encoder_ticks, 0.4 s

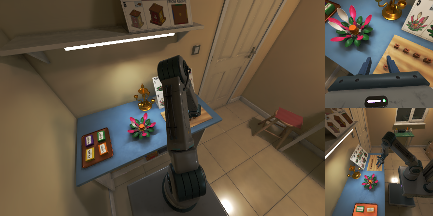R joints 12 46 -35 126 -86 -60 -156, 473 -181 933, 51 36 -78, 58 -82 0, 45. Torso joints 615. Base. Camera -3 117 1627, 63 -28 -72, -41 -91 0
2183,2567,1655,3479,1074,1365,272,45,615,0,0,2048

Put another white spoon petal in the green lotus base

2263,2598,1655,3518,1319,1368,297,45,615,0,0,2048
